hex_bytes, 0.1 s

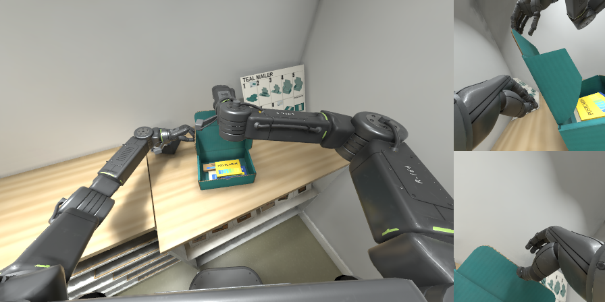R -33 271 453, -15 75 65, -11 -66 74, 37, tips 12 15 104, 18 64 105, 3 64 105, -11 65 102, -23 67 92. L -127 458 473, 72 69 7, -60 68 -42, 0, tips 11 -42 102, 18 -38 104, 2 -41 105, -11 -42 102, -23 -44 92. Base. Head -3 48. Camera 1442, 0 75 67, 100 0 0

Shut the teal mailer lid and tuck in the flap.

83A7B986E85D7EA8008B08008008008008008008008008008008008008008008008207DD82F8037FA807FEB7F584D8378087DD81A8087F1810800800800800800800800800800800800
